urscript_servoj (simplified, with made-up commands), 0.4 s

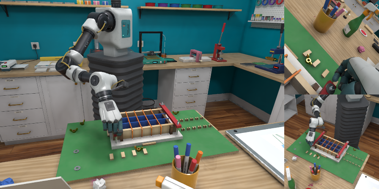R joints -2 48 96 28 -60 35, 439 -519 81, 0 0 -100, 90 -43 0, 16, tips 17 25 107, 17 69 108, 6 43 74, -10 40 64, -21 39 59. Torso joints 462. Base. Camera 888 -972 522, -53 75 -39, 81 58 2
servoj([-0.0426, 0.8354, 1.6694, 0.4852, -1.0431, 0.6055])
rq_move(212)
set_thumb([0.017, 0.025, 0.107])
set_index([0.017, 0.069, 0.108])
set_middle([0.006, 0.043, 0.074])
set_ring([-0.010, 0.040, 0.064])
set_little([-0.021, 0.039, 0.059])
set_torso([0.462])
set_base([0.000, 0.000, 0.0000])

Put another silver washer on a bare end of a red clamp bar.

servoj([-0.0734, 0.9729, 1.7256, 0.5702, -1.0637, 0.7013])
rq_move(211)
set_thumb([0.016, 0.025, 0.107])
set_ring([-0.010, 0.041, 0.066])
set_base([0.000, 0.000, 0.0006])
